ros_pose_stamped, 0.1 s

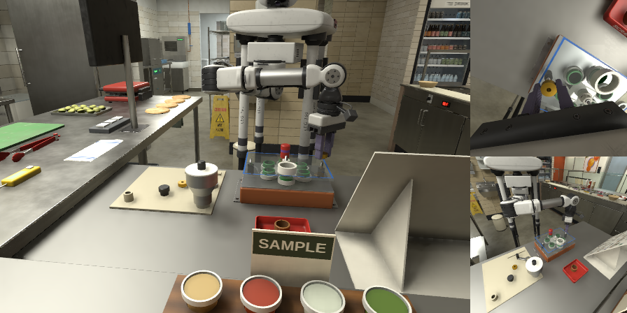R 615 281 128, 0 -1 -100, 85 -53 0, 29. Base. Camera 1449 338 418, -87 -35 -36, -38 93 1
pose: {position: {x: 0.6148, y: 0.2810, z: 0.1279}, orientation: {x: 0.876, y: 0.483, z: -0.003, w: 0.002}}
gripper: {position: 0.0286}
base: {forward: 0.0000, left: 0.0000, turn_left: 0.000}

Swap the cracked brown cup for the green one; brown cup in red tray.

pose: {position: {x: 0.6150, y: 0.2817, z: 0.1216}, orientation: {x: 0.876, y: 0.482, z: -0.001, w: 0.000}}
gripper: {position: 0.0186}
